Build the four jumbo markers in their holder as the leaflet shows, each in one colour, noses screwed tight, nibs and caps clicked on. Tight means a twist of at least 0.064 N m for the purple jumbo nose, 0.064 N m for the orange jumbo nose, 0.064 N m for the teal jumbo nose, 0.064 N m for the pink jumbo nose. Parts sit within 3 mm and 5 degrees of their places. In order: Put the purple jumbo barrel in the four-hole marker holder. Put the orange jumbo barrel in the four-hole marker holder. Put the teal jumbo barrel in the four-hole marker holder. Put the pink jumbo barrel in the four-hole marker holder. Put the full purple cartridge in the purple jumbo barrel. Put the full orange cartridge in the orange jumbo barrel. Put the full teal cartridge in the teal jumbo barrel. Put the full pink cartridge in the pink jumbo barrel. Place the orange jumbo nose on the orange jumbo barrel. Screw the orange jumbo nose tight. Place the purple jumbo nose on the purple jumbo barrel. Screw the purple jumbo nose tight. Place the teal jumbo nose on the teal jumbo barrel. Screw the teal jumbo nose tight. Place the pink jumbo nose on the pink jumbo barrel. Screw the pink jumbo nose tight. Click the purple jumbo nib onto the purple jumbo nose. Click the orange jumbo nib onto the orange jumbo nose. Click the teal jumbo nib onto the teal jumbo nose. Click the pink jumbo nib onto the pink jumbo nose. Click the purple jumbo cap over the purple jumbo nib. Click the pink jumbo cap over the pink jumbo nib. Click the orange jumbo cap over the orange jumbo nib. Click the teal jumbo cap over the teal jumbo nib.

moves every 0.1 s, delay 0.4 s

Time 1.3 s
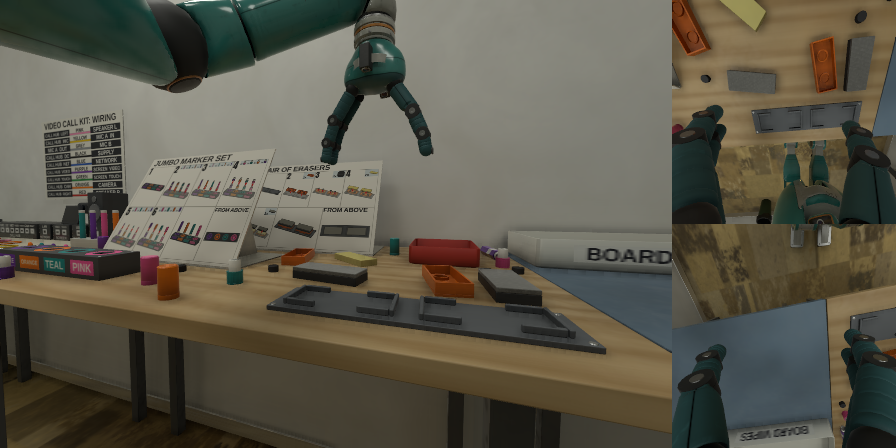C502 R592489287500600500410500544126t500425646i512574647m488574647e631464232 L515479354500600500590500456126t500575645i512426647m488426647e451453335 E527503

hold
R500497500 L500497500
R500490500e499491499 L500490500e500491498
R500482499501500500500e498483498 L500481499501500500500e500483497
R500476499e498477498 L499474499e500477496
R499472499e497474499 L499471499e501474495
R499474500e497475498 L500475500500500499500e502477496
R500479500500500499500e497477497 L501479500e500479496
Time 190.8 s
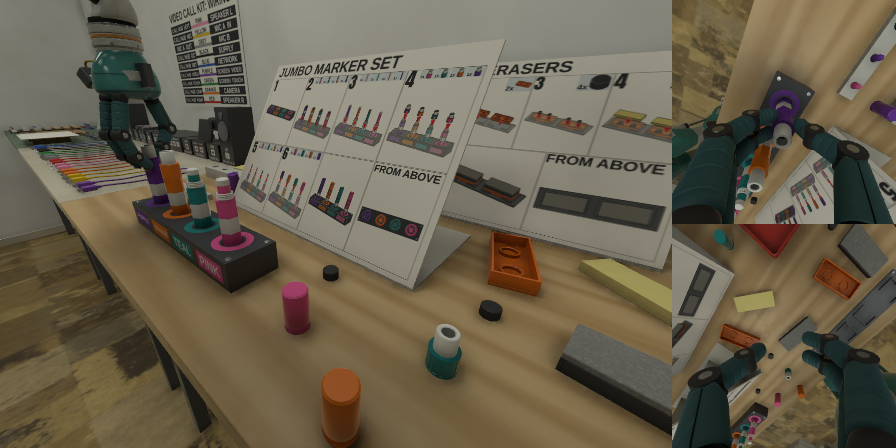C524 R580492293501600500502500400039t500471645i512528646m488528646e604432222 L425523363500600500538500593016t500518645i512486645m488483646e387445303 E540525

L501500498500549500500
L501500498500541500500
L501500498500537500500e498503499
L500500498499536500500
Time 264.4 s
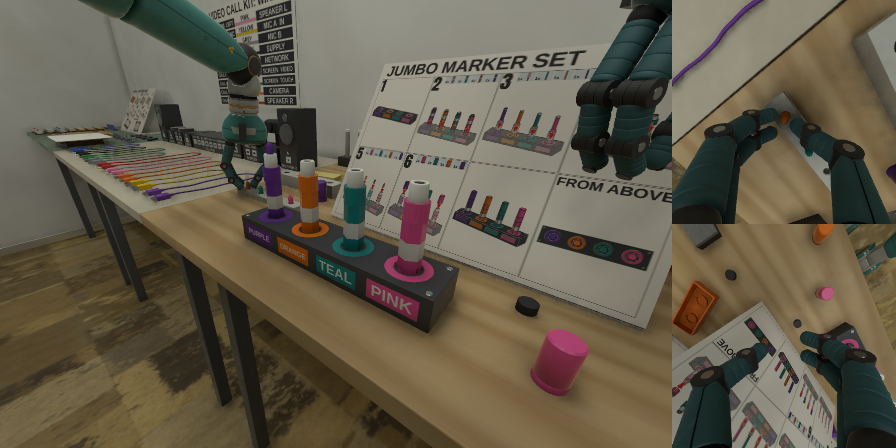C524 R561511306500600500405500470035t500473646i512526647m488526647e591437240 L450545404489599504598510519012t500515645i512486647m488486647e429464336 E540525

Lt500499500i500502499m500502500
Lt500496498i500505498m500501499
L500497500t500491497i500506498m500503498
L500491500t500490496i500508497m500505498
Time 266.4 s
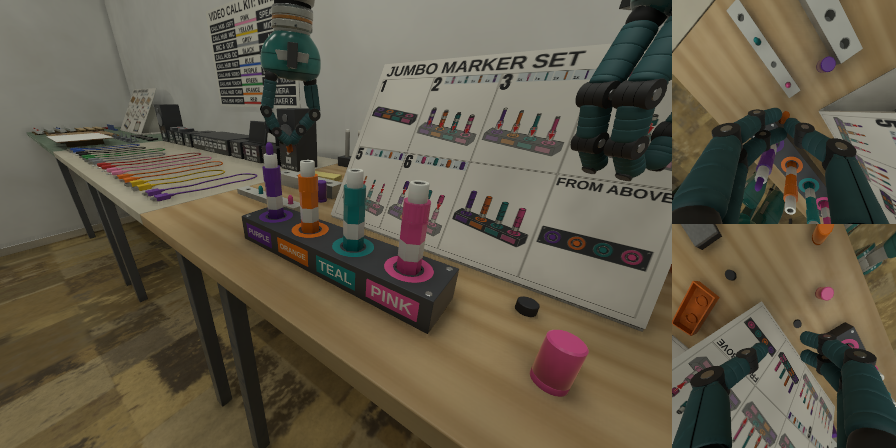C524 R561511306500600500405500470035t500473646i512526647m488526647e591437240 L482515372489599505598509519000t500508645i512490648m488497645e424447332 E540525

L511493454
L506499464
L503503476
L502506489
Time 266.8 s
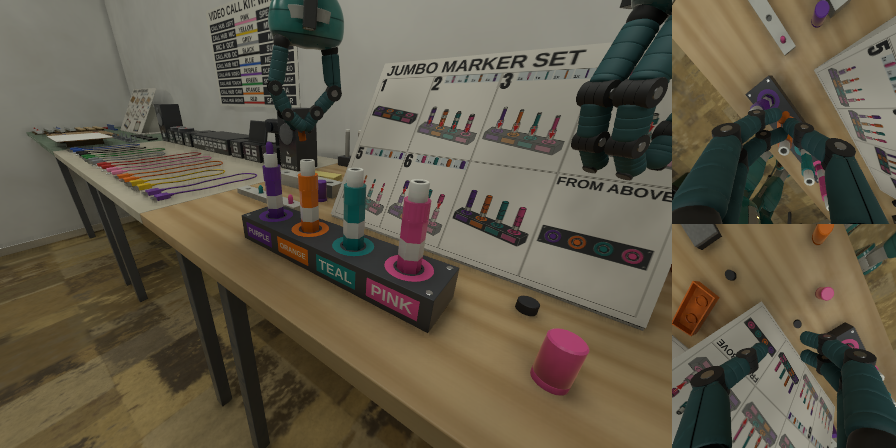C524 R561511306500600500405500470035t500473646i512526647m488526647e592437240 L490507350489599505598509519000t500508645i512490648m488497645e424442330 E540525

L501507497
L499507499
hold
hold
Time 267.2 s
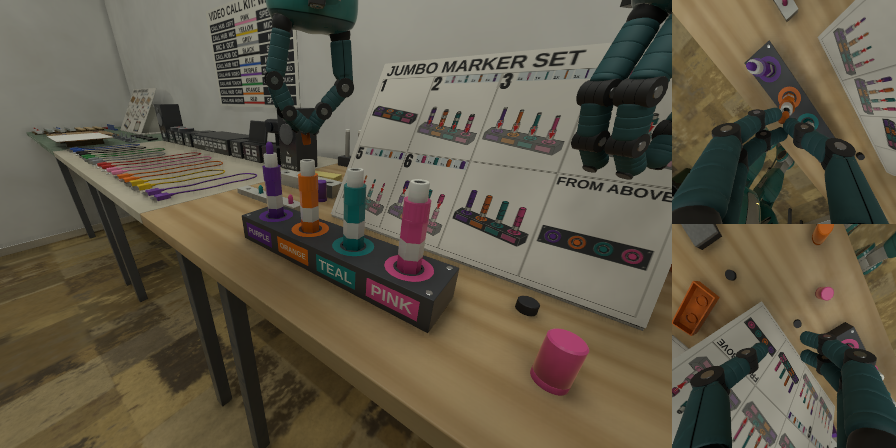C524 R561511306500600500405500470035t500473646i512526647m488526647e592437240 L493507336489599505598509519000t500508645i512490648m488497645e425441330 E540525

L500501500
hold
hold
hold
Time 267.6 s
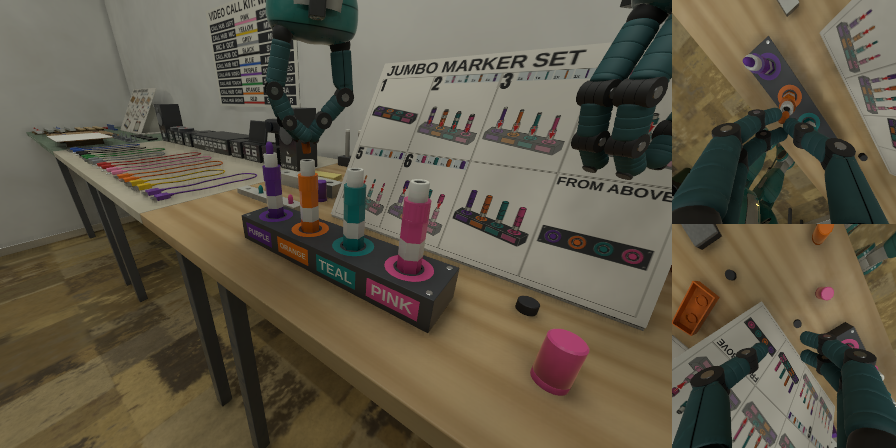C524 R561511306500600500405500470035t500473646i512526647m488526647e592437240 L493509336489599505598510519000t500508645i512490648m488497645e425442331 E540525

L501500500501500502500
L502501501502500506500
L503502501503500507500
L503502501504500506500t500493497i500511495
L501502500503500505500
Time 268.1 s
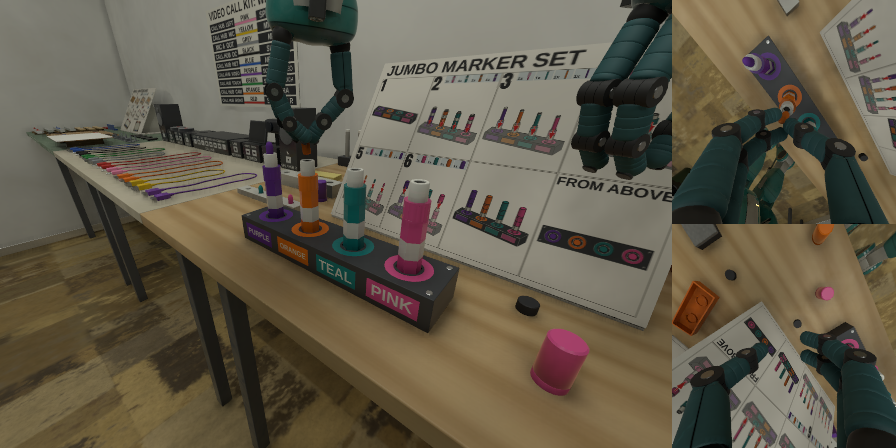C524 R561511306500600500405500470035t500473646i512526647m488526647e592437240 L493510336489599504598510519000t500508645i512490648m488497645e425442331 E540525

L500504500
L500506500
L500507500
L500505500
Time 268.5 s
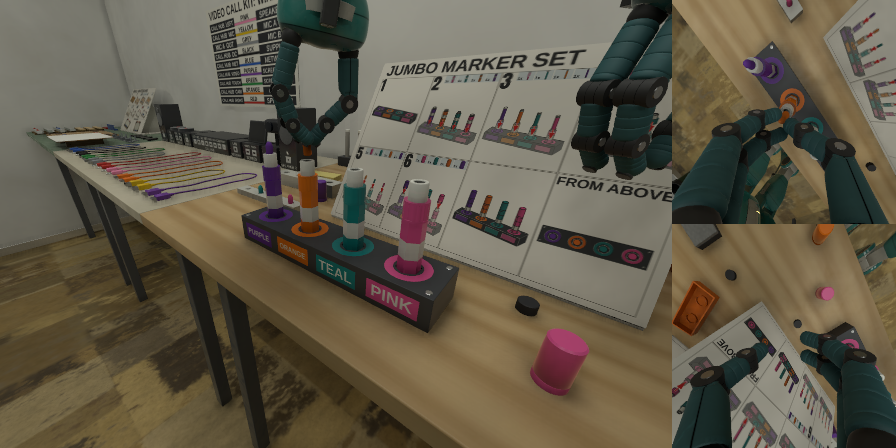C524 R561511306500600500405500470035t500473646i512526647m488526647e591437240 L494510336481598509597517519000t500508645i512490648m488497645e431442332 E540525

hold
hold
hold
L500500500t500489495i500514494m500505498
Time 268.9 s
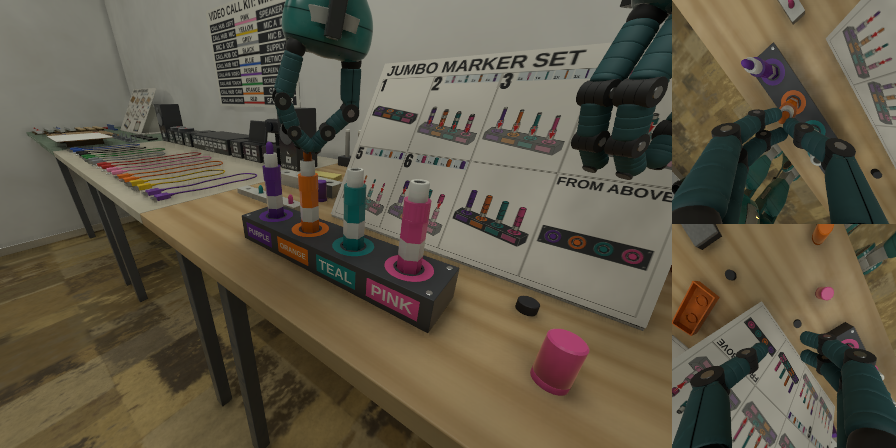C524 R561511306500600500405500470035t500473646i512526647m488526647e592437240 L494513336479597510596519520000t500508645i512490647m488497645e433443333 E540525

L500502500t500487494i500516493m500506497
L500503500m500506497
L500503499
L500503500m500505498
L500503501
L500503501
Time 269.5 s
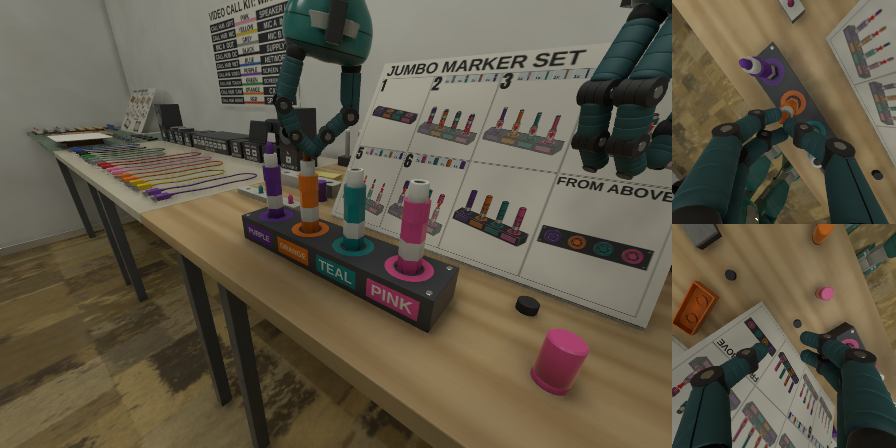C524 R561511306500600500405500470035t500473646i512526647m488526647e592437240 L494513336479597510596519520000t500507645i512490647m488499644e433443333 E540525

Lt500490495i500515493m500503498e500498500
Lt500488494i500516493m500504498
Li500517493m500505498
Lt500492496i500513494m500502499
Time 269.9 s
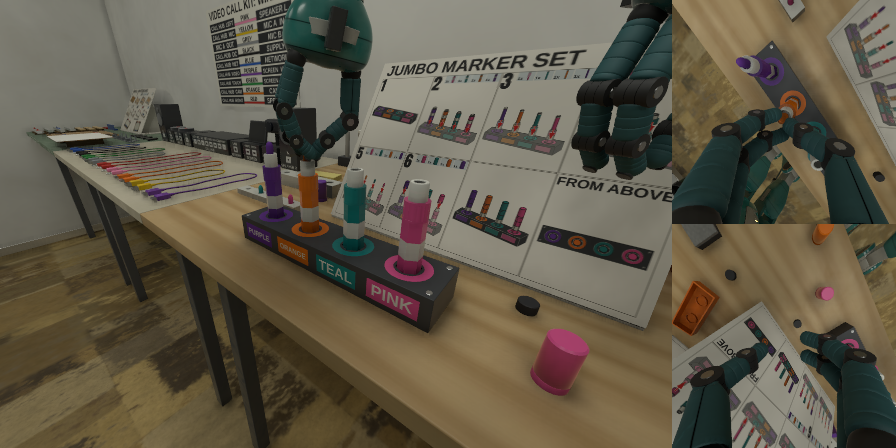C524 R561511306500600500405500470035t500473646i512526647m488526647e592437240 L494515336479597510596519520000t500507645i512490647m488499644e433443333 E540525

Lt500496498i500507497m500501499
L500500500t500499500i500501500m500500499
L500496501t500501500i500499500m500499500
L499490501t500503500i500498500m500497500
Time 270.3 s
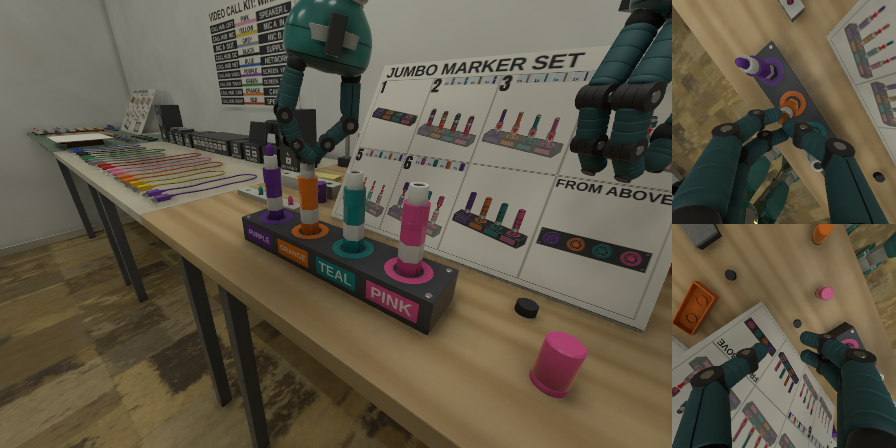C524 R561511306500600500405500470035t500473646i512526647m488526647e591437240 L494515336479597510596519520000t500507645i512490647m488499644e433444333 E540525

L499485503t500504499i500497499m500496500
L499483506499500499500t500508500i500493499m500490501
L499485515t500510500m500487502
L499488528500500499500m500488502
L496493540500500499500
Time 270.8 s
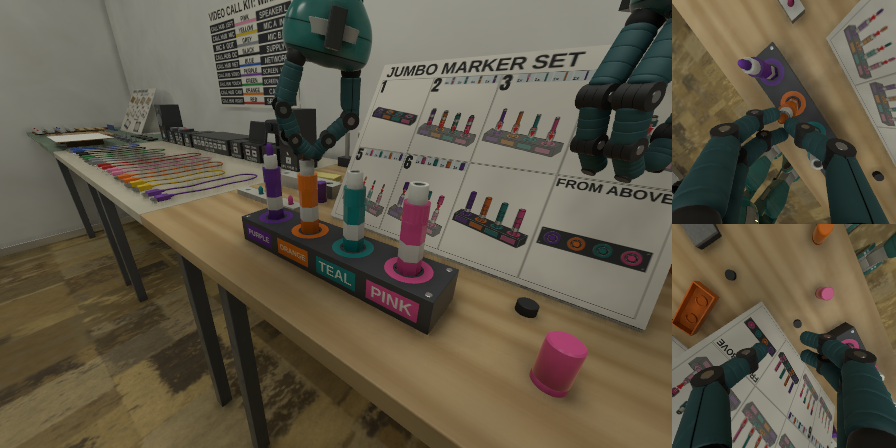C524 R561511306500600500405500470035t500473646i512526647m488526647e591437239 L493513336478597509596519520000t500509645i512488648m488498644e433443333 E540525

L493499548499500498500m500496501
L489505551499500498500
L486510550500500498500m500498501e499505500
L482514548500500498500e499505502
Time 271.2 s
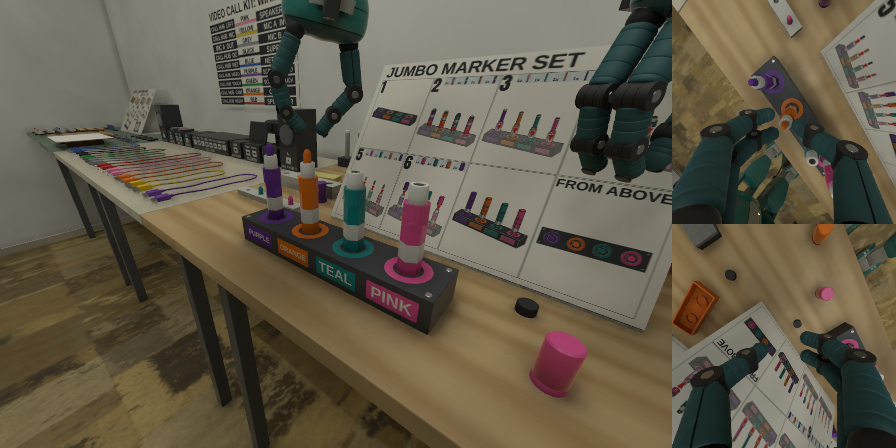C524 R561511306500600500405500470035t500473646i512526647m488526647e591437240 L493507343480598509596518520018t500519645i512481647m488486645e431442332 E540525

L479515546500501498500m500499500
L475517543500501498500
L472522539500500498500
L469525536500500498500
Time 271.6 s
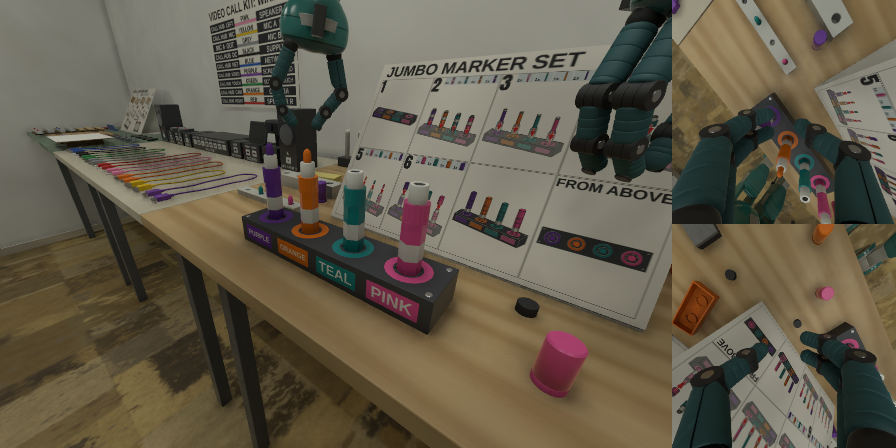C524 R561511306500600500405500470035t500473646i512526647m488526647e592437240 L489508365483598507597516520022t500520645i512481647m488482646e430444333 E540525

L466528532500500498500
L466531525500500498500
L467534519500500498500
L474532512
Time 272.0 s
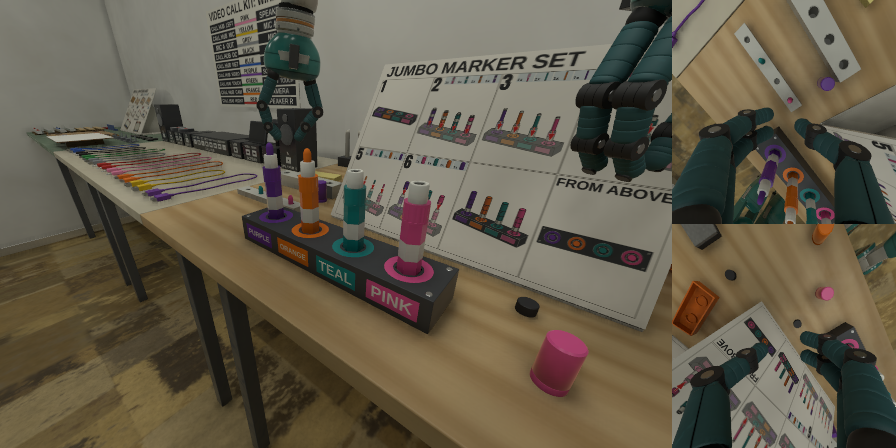C524 R561511306500600500405500470035t500473646i512526647m488526647e591437240 L478516384486599506597513519022t500520645i512481647m488481647e429448334 E540525

L486527506500500499500
L495520502
L499513501
L500507500
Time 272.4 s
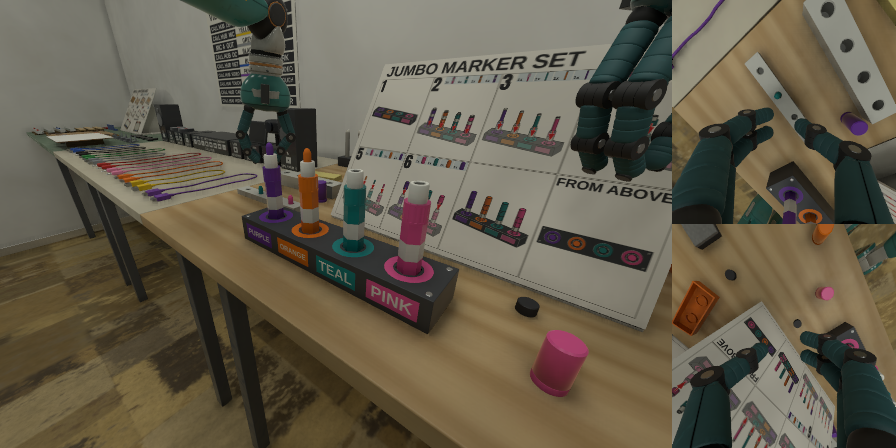C524 R561511306500600500405500470035t500473646i512526647m488526647e591437240 L463530395489599504598510519022t500520645i512481647m488481647e426455334 E540525

hold
hold
hold
hold
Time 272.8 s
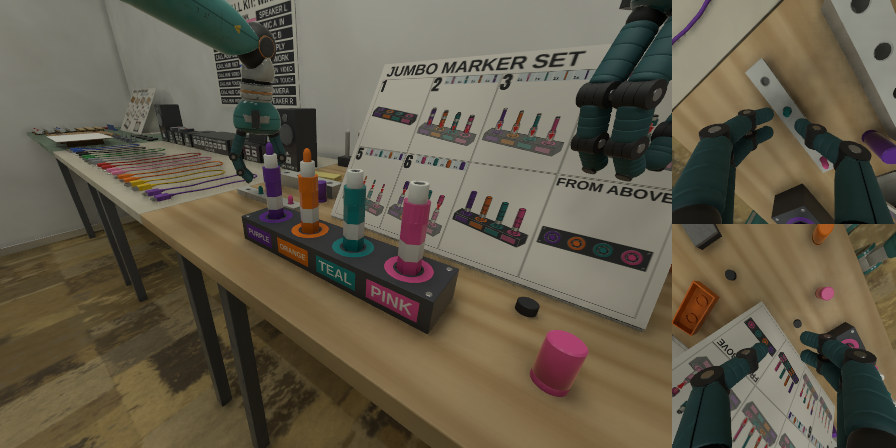C524 R561511306500600500405500470035t500473646i512526647m488526647e591437240 L459539397490599504598510519022t500520645i512481647m488481647e426459335 E540525

hold
L500507500e503500501
L500514499
L501514499
L501509500
L501504500
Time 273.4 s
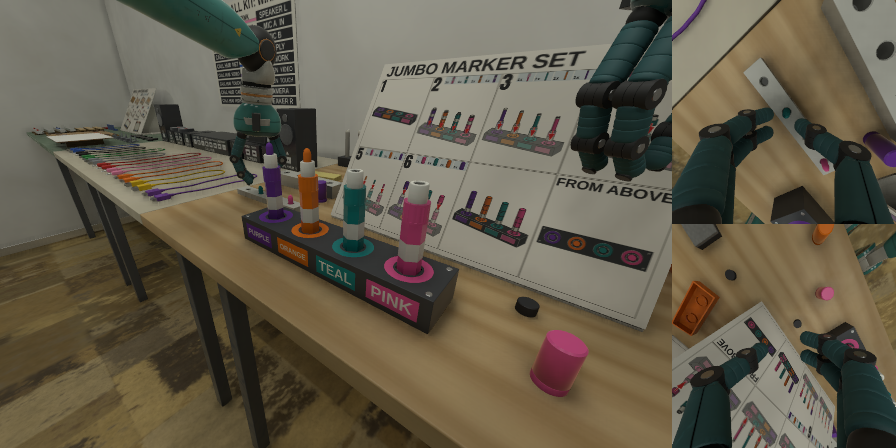C524 R561511306500600500405500470035t500473646i512526647m488526647e591437240 L459540397490599504598509519022t500520645i512481647m488481647e426459335 E540525

hold
hold
hold
hold
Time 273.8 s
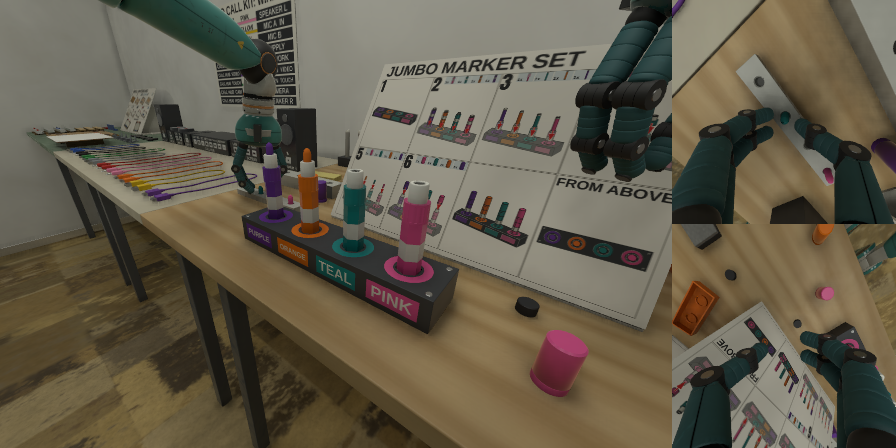C524 R561511306500600500405500470035t500473646i512526647m488526647e591437240 L459545397489599504598510519022t500520645i512481647m488481647e428461335 E540525

Lt500496500i500505500m500505500
hold
Lt500496500i500505500m500505500
Lt500496500i500506500m500505500
Lt500496500i500505500m500505500
Lt500496501i500506500m500505500
Lt500496501i500506500m500505500
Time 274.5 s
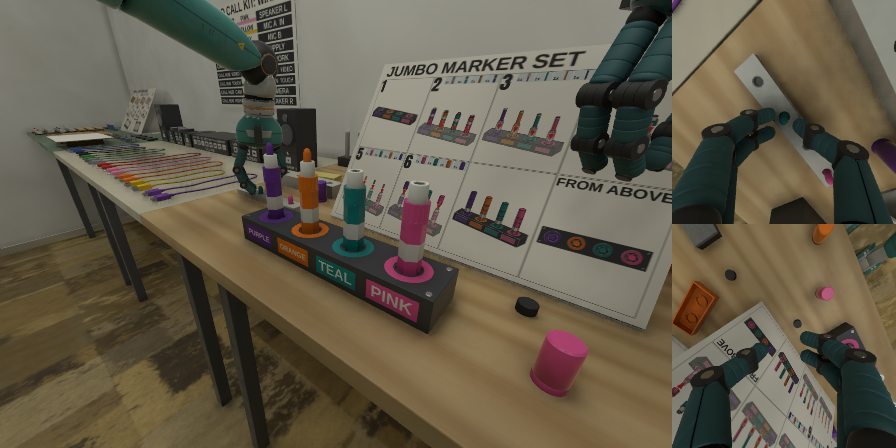C524 R561511306500600500405500470035t500473646i512526647m488526647e591437240 L460545397490599504598509519016t500518645i512484647m488484647e428461335 E540525

Lt500495500i500506500m500505500
Lt500500499i500501499m500505500
Lt500496498i500504498m500501499
L500498500t500493497i500507497m500502498
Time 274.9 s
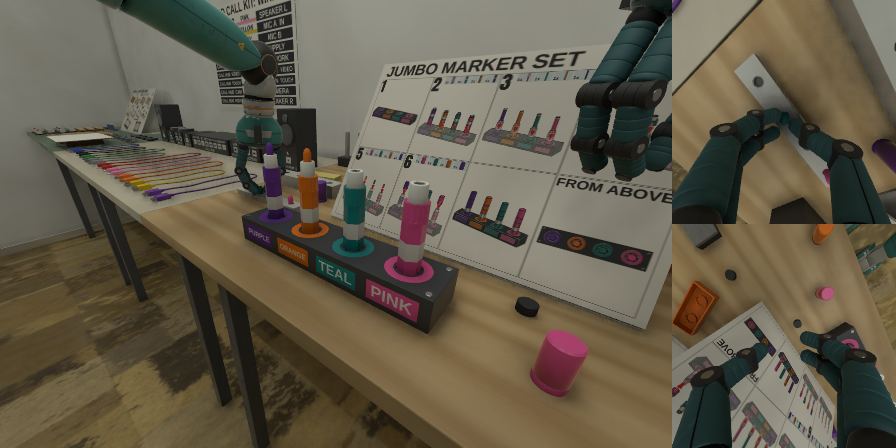C524 R561511306500600500405500470035t500473646i512526647m488526647e591437240 L459545397490599504598509519006t500513645i512490647m488489647e428461335 E540525

L500493500t500490496i500509496m500504497
L501485500
L505477498i500510496
L514471494t500493497m500501500
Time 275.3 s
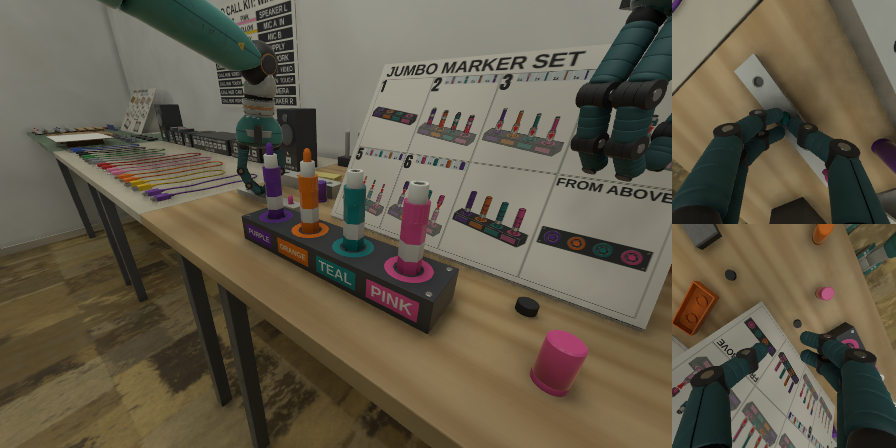C524 R561511306500600500405500470035t500473646i512526647m488526647e591437240 L459545397490599504598509519002t500512646i512491647m488494647e428461335 E540525

L524468488t500495498i500509496m500500501
L531468482t500498499i500507497m500498501
L534471476m500497501
L534475470
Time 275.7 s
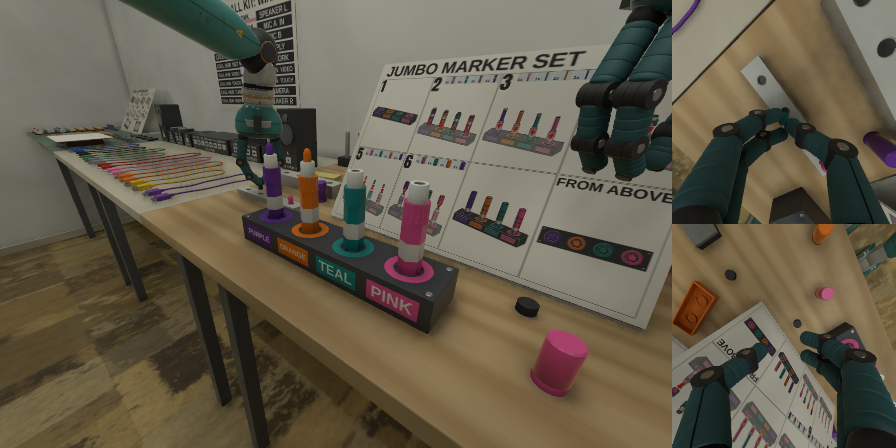C524 R561511306500600500405500470035t500473646i512526647m488526647e591437240 L460539396490599505598509519000t500509645i512491647m488497644e427458335 E540525

L534478466t500497499i500506498e504486498
L533480464
L530483462
L528486460t500496499
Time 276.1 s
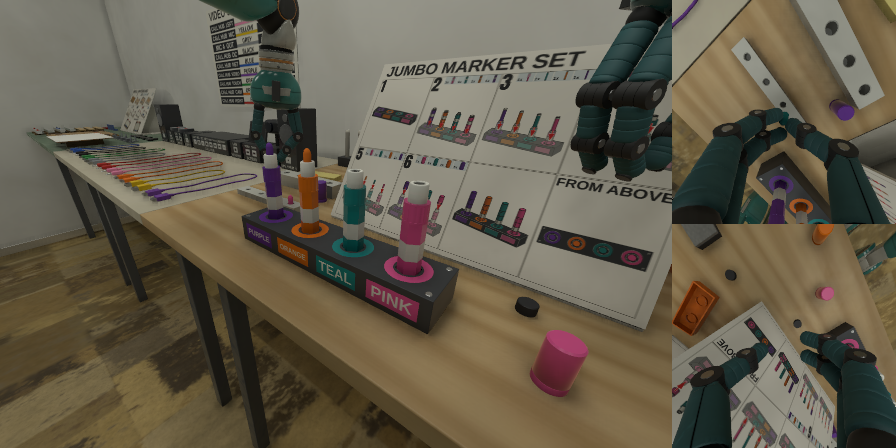C524 R561511306500600500405500470035t500473646i512526647m488526647e591437240 L473525389490599505598509519000t500510645i512491647m488496645e427452334 E540525

L527486458m500501500
L525486456t500495498i500507497
L523487456e508490500
L522488456e510490500
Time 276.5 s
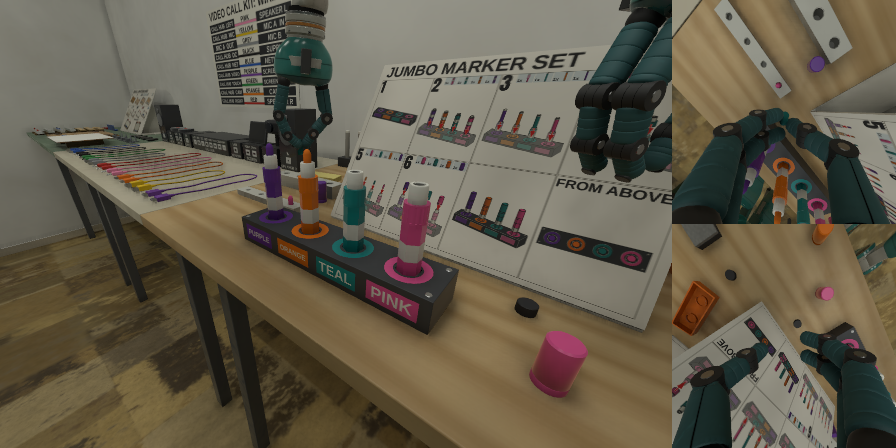C524 R561511306500600500405500470035t500473646i512526647m488526647e591437240 L487517373489599505598509519001t500511645i512491647m488495645e429447333 E540525

L518491454t500497499e510493501
L514494453i500506497m500499500e509494501
L513494452e511493501
L510496458m500500499e511495501
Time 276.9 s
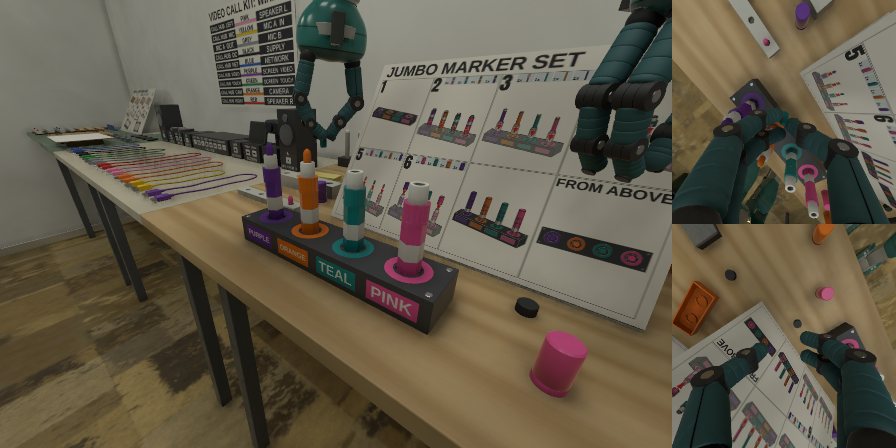C524 R561511306500600500405500470035t500473646i512526647m488526647e591437240 L498511354490599505598509519000t500510645i512491647m488495645e432444333 E540525

L506503469i500506498m500499500e509497501
L502507482
L501508492m500500501
L500507498
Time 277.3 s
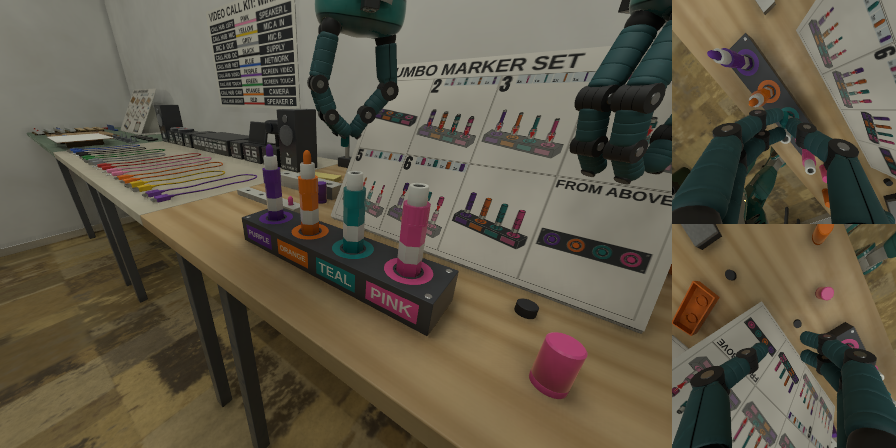C524 R561511306500600500405500470035t500473646i512526647m488526647e591437239 L505508333490599505598509519000t500510646i512491647m488495645e437441333 E540525

L500506500
L500504500
hold
hold
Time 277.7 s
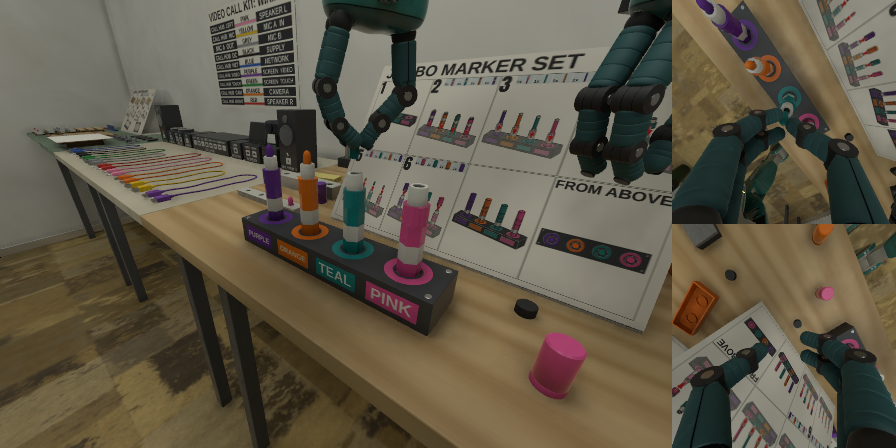C524 R561512306500600500405500470035t500473646i512526647m488526647e591437239 L507510324489599505598509519001t500510646i512491647m488494645e440441334 E540525

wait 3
L500501501500500499500
L501502501502500498500
L501503500
L501505499
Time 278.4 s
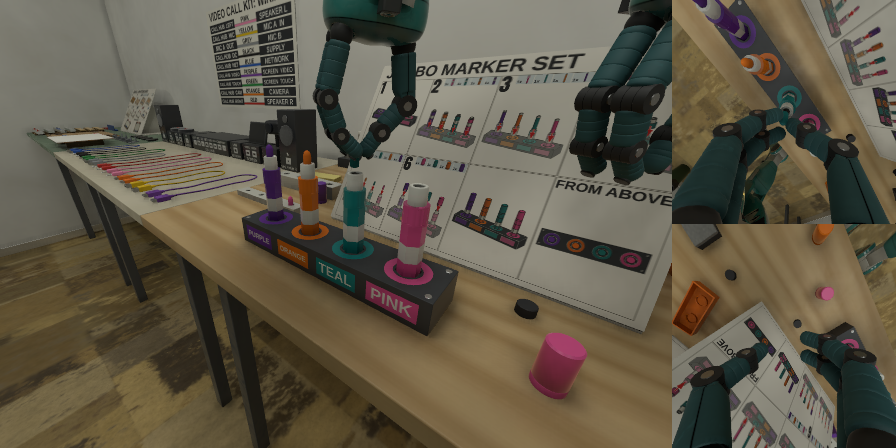C524 R561512306500600500405500470035t500473646i512526647m488526647e591437239 L507511324490599504598509519000t500510646i512491647m488495646e441442334 E540525

L500506499
L500506500
L500504500
hold
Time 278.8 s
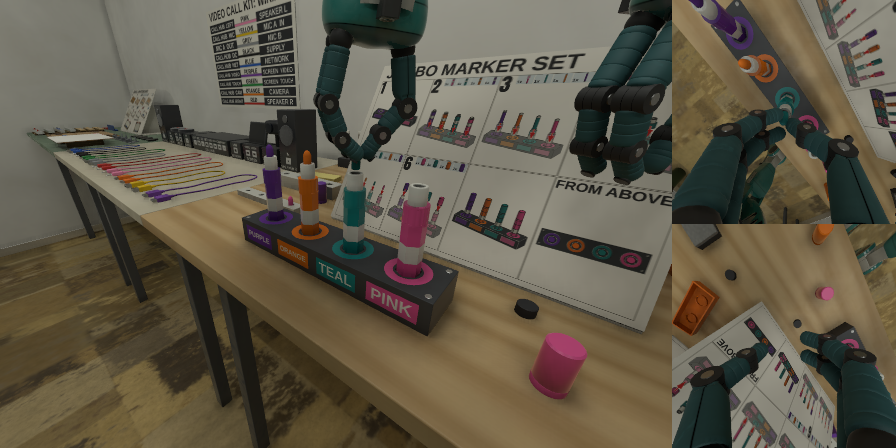C524 R561512306500600500405500470035t500473646i512526647m488526647e591437239 L507512324491599506598507519000t500510646i512491647m488495646e440442334 E540525

hold
Lt500496498i500507497m500501499
L500501500t500494498i500508497m500502499
L499503500
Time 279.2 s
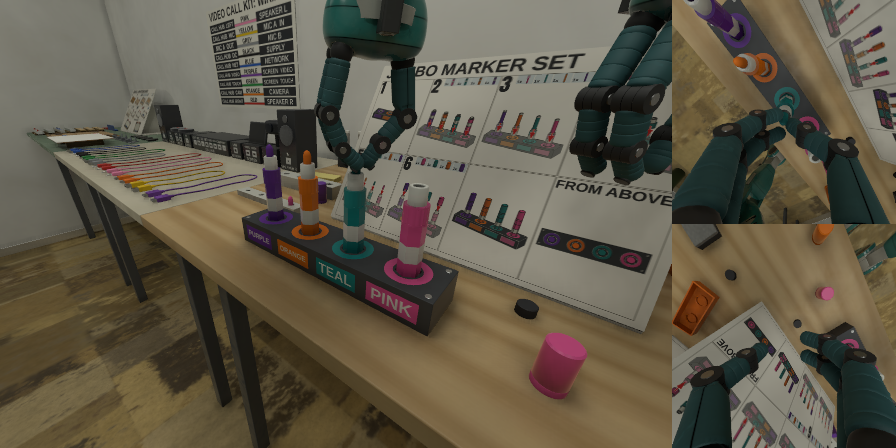C524 R561512306500600500405500470035t500473646i512526647m488526647e591437239 L508514324491599506598507519000t500510646i512491647m488495646e441443334 E540525

L499503500i500509497
L500503500
L500503500i500509496
L499503500
L499503500t500494497i500510496m500501499
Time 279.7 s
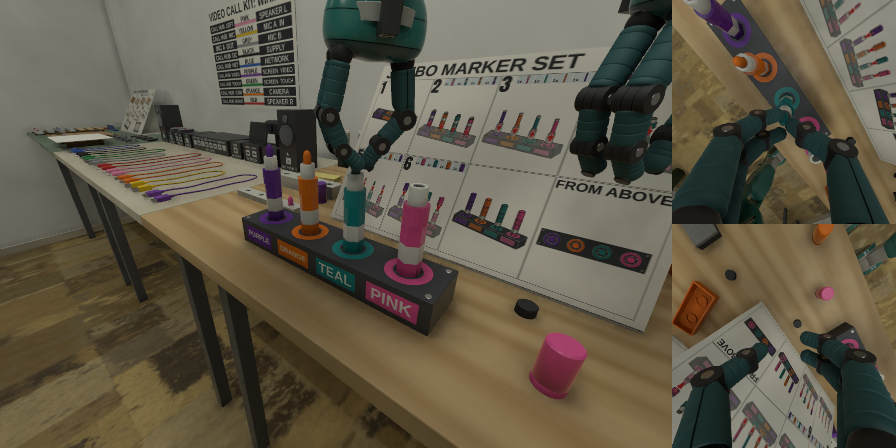C524 R561512306500600500405500470035t500473646i512526647m488526647e591437239 L507515324491599506598508519000t500510645i512491647m488496645e440443334 E540525

Lt500492497m500502499
Lt500491496i500512495m500503498
Lt500490495i500513494m500504498
L500502500t500492496i500510496m500503499
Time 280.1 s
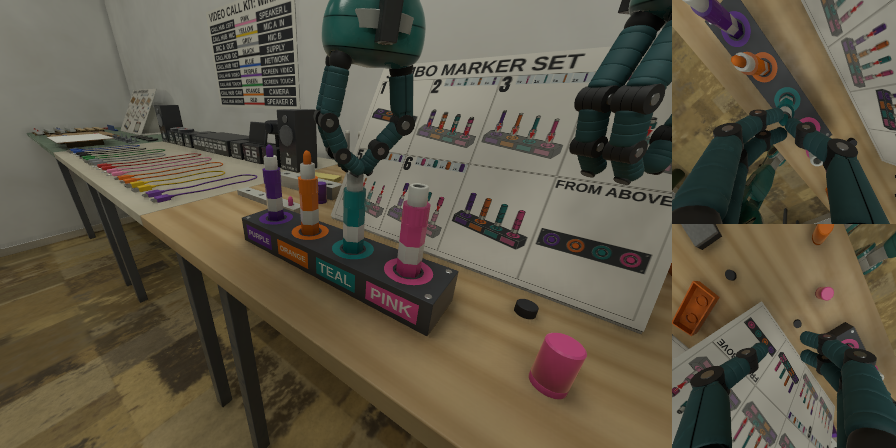C524 R561512306500600500405500470035t500473646i512526647m488526647e591437239 L507516324491599506598507519000t500510646i512491647m488497645e440444334 E540525

L500501500t500497499i500504499m500500501
L500499500t500501500i500499500m500498501
L500493501t500502500i500498500m500496500
L499485502t500504500i500497500m500495500
L497480505500501500500t500504500i500496500m500494500
L494480509500502500500t500508500i500491500m500488502
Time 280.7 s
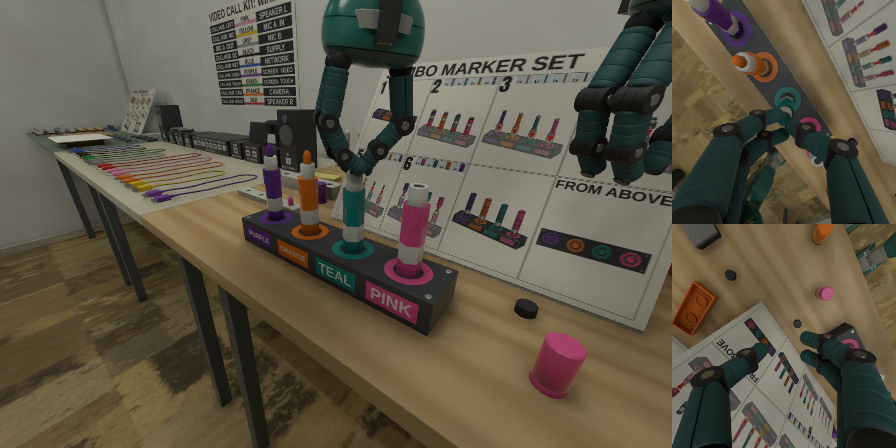C524 R561512306500600500405500470035t500473646i512526647m488526647e591437240 L507516324491599506598508519000t500510645i512491647m488499644e440444334 E540525

L489483522500503500500t500507500m500488502
L484488534500504500500i500495499m500490502
L480496541500505501500
L477503544500505501500e480502495
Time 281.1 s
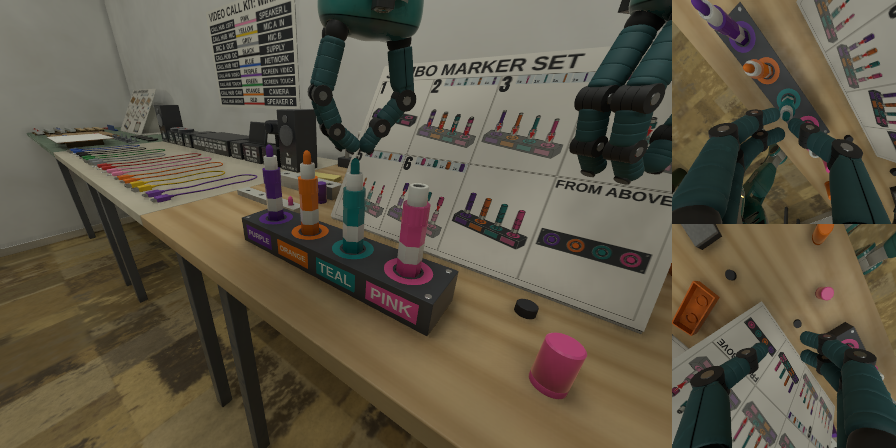C524 R561511306500600500405500470035t500473646i512526647m488526647e591437239 L506509326491599506598507518007t500514645i512487647m488493644e439442334 E540525

L476510545500505500500
L477513544500505500500
L476516545500505501500
L477521545500505501500
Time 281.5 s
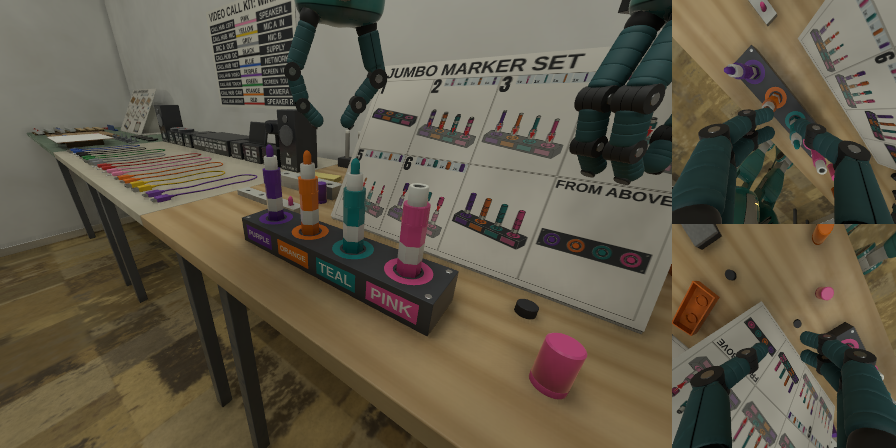C524 R561511306500600500405500470035t500473646i512526647m488526647e591437239 L499506341491599506599508511022t500520645i512481646m488482646e431442332 E540525

L479526543500505500500
L481530539501505500500
L485537533501505500500
L489542527500505500500e509512506
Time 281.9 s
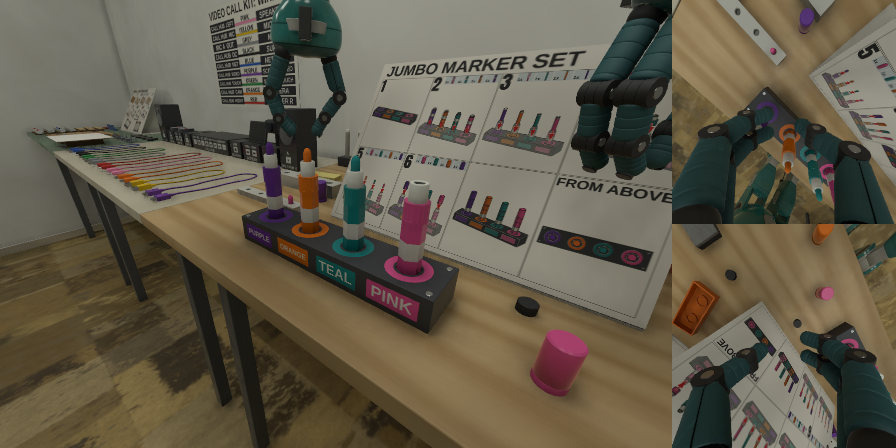C524 R561511306500600500405501470035t500473646i512526647m488526647e592437240 L488511360491599506600509504022t500520645i512480646m488482646e424444331 E540525

L492540517500504500500e508512505
L494534508501503500500
L496523502
L499514500
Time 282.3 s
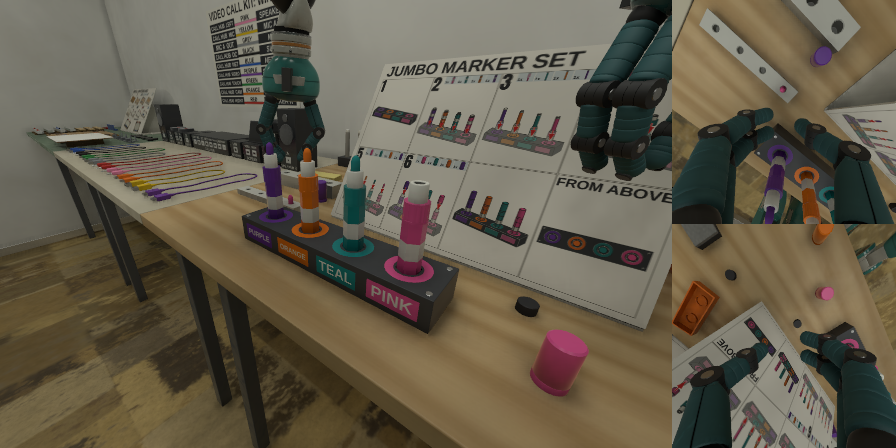C524 R561511306500600500405500470035t500473646i512526647m488526647e592437240 L480526377491599506600509496022t500520645i512480646m488481646e424450332 E540525

L501505500
hold
hold
hold
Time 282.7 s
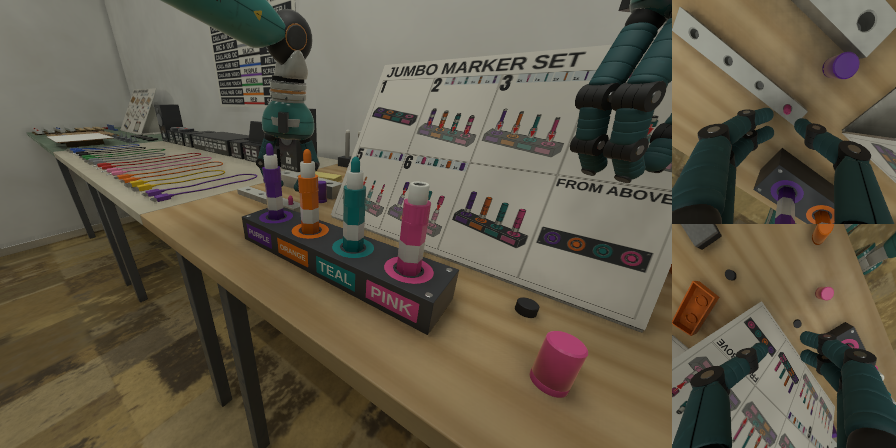C524 R561511306500600500405500470035t500473646i512526647m488526647e591437240 L478539380491599507599509493022t500520645i512480646m488481646e427455334 E540525

hold
L501503502
L501506505
L500510504
L500511502
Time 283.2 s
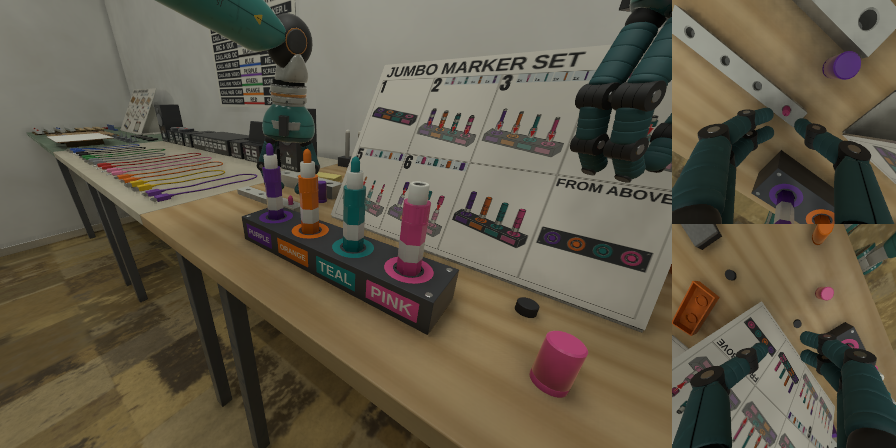C524 R561511306500600500405500470035t500473646i512526647m488526647e591437240 L478540380492599507599509493022t500520645i512480646m488481646e427455334 E540525

L500508500
L500505500
hold
L499501500
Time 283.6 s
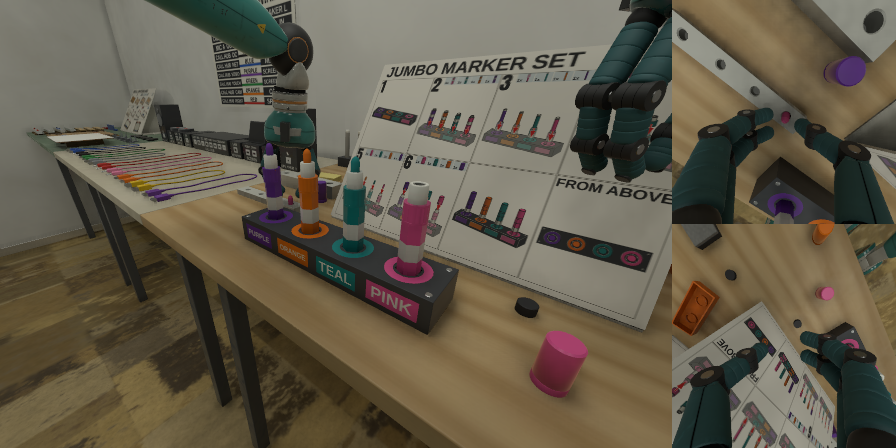C524 R561511306500600500405500470035t500473646i512526647m488526647e591437239 L478543381491599507599509493022t500520645i512480646m488481646e428457335 E540525

hold
hold
hold
L501501498500500501500
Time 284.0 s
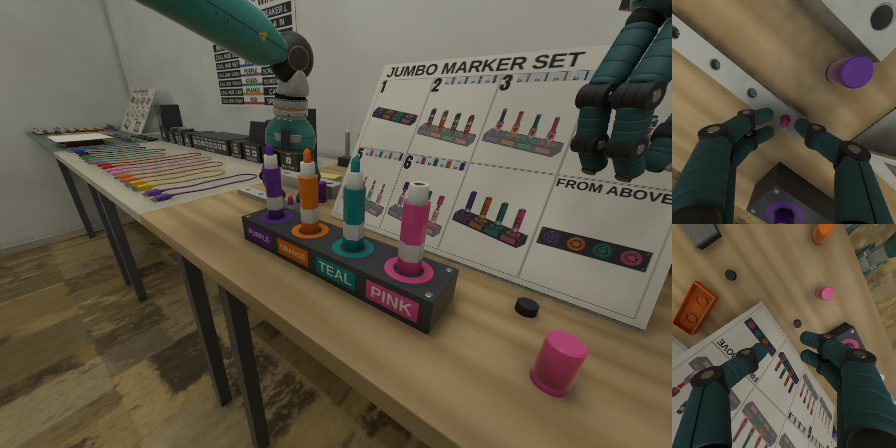C524 R561511306500600500405500470035t500473646i512526647m488526647e591437240 L478545381492599507599509493022t500520645i512480646m488481646e429458335 E540525

L501502496
hold
hold
hold
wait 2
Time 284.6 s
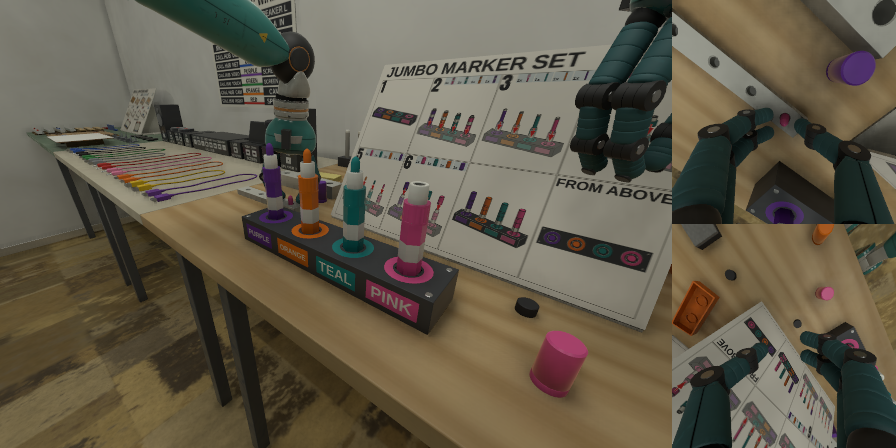C524 R561511306500600500405500470035t500473646i512526647m488526647e591437240 L478545381491599507599510493022t500520645i512480646m488481646e429458335 E540525

Lt500501501
L500500499
hold
L500500500
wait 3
Lt500494500i500504500m500505500
hold
Lt500494499i500504500m500505500
Lt500494499i500504500m500505500
Lt500495500i500504500m500505500
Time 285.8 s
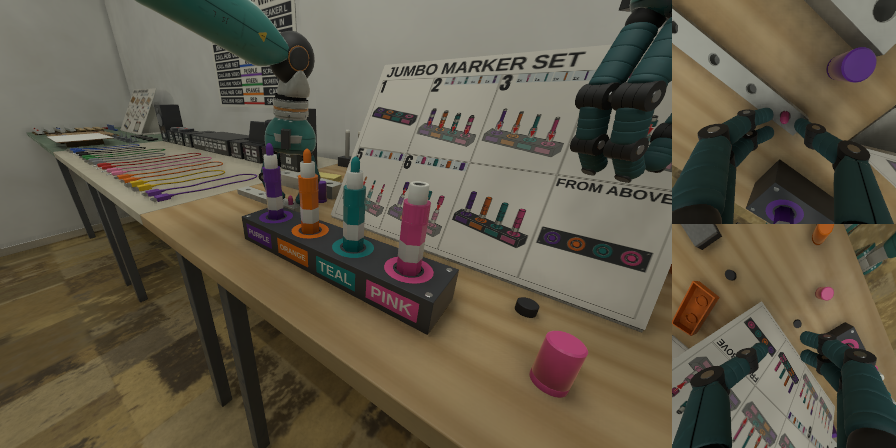C524 R561511306500600500405500470035t500473646i512526647m488526647e591437240 L478545380491599507599510493022t500520646i512481646m488482646e428458335 E540525

Lt500496500i500504500m500505500
Lt500496500i500504500m500505500
Lt500495500i500504500m500505500
Lt500499500i500501500m500501500
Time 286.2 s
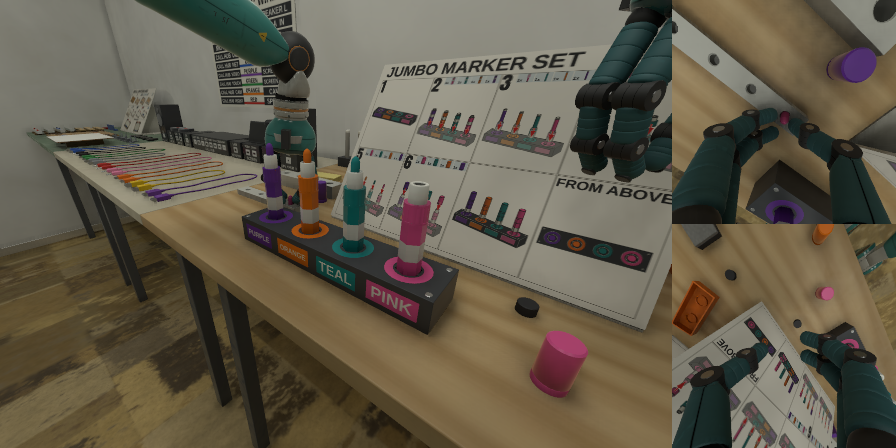C524 R561511306500600500405500470035t500473646i512526647m488526647e591437240 L478545380491599507599510493008t500512645i512486646m488488647e428458335 E540525

Lt500497498i500503498m500502498
L499497500t500494496i500506497m500503497
L499492501t500492496i500507497m500504498
L503483500t500494497
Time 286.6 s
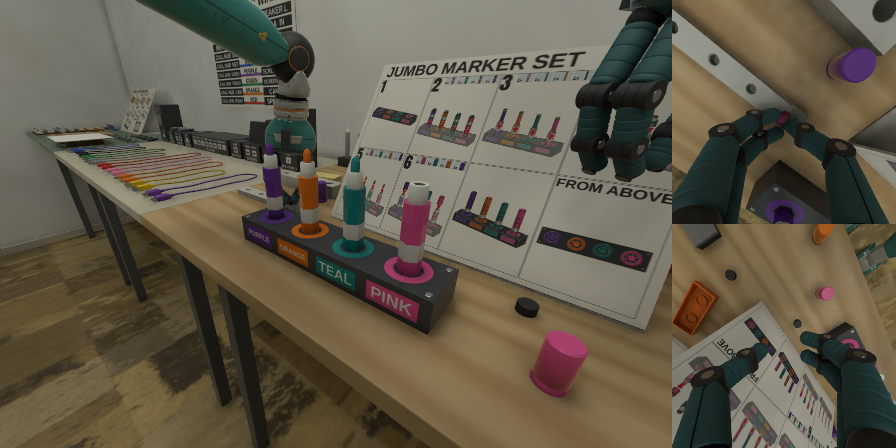C524 R561511306500600500405500470035t500473646i512526647m488526647e591437240 L478545380491599507599510493001t500509646i512488647m488493647e429458335 E540525

L508474497
L515468492i500508497
L524467485
L531468478
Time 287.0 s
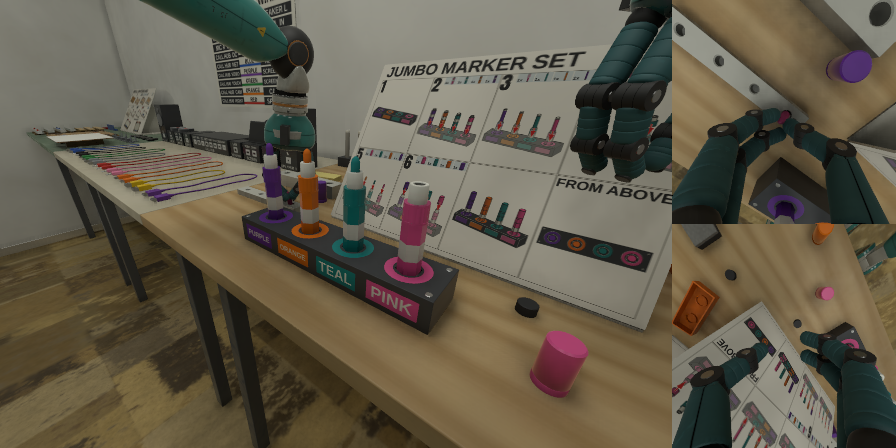C524 R561511306500600500405500470035t500473646i512526647m488526647e591437239 L478543380491599507599510493000t500507644i512488646m488496644e428457335 E540525

L535471473e514488501
L536475469e516488501
L534477465e517489501
L532479461e516488500
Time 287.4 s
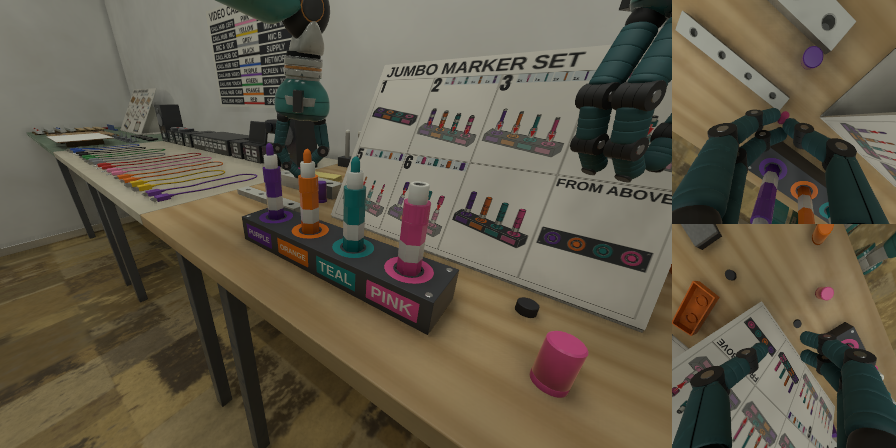C524 R561511306500600500405500470035t500473646i512526647m488526647e591437240 L486529376491599507599510493000t500507644i512488646m488497645e429453334 E540525

L530483458
L528485456
L525486454
L521486453
